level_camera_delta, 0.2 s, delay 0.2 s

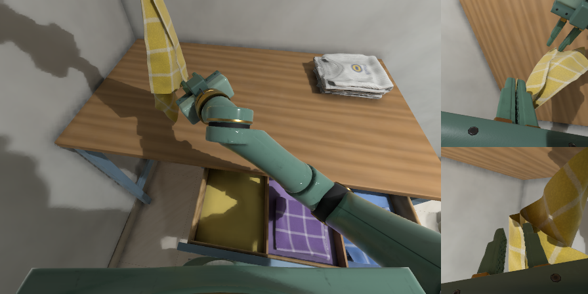R -73 286 378, -42 24 87, -80 35 -48, 24. L -88 64 369, 25 82 51, -66 53 -54, 2. Base. Head 0 57. Camera 1274, 0 84 54, 100 0 0

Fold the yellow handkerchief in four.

R504498493500500500512 L500500500500500500498 B500500500
